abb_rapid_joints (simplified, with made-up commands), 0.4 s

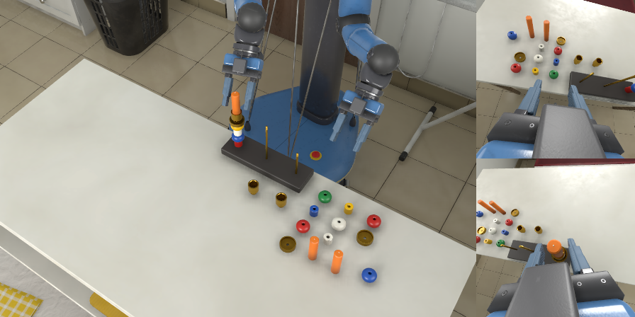R joints -45 23 95 -14 -75 18, 560 184 193, 64 30 -70, 42 -91 0, 48. L joints 46 -4 122 27 -82 -34, 453 459 149, 70 9 -71, 13 -99 0, 54. Torso joints 667. Camera 1276 889 1217, -44 -44 -78, -67 74 -4
T_ROB_R: MoveAbsJ [-44.7,23.2,95.2,-14.4,-75.4,17.8], v10, fine, tool0;
T_ROB_R: g_MoveTo 48.0;
T_ROB_L: MoveAbsJ [45.9,-3.5,122.3,26.5,-81.5,-33.5], v10, fine, tool0;
T_ROB_L: g_MoveTo 54.3;
Set_torso [666.8];

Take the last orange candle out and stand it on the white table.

T_ROB_R: MoveAbsJ [-44.8,23.0,95.4,-14.4,-75.4,17.8], v10, fine, tool0;
T_ROB_R: g_MoveTo 40.0;
